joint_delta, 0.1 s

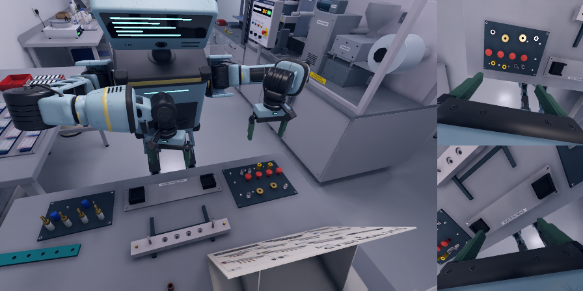R joints 131 20 -95 111 -77 85 -70, 407 -32 151, 0 0 -100, -35 -94 -1, 110. L joints 139 66 -95 118 -74 100 -131, 418 318 211, -1 0 -100, -8 -100 0, 110. Torso joints 406. Base. Camera 947 -57 657, -73 27 -63, 30 95 6

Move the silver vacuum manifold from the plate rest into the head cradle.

R500500499493500501503500
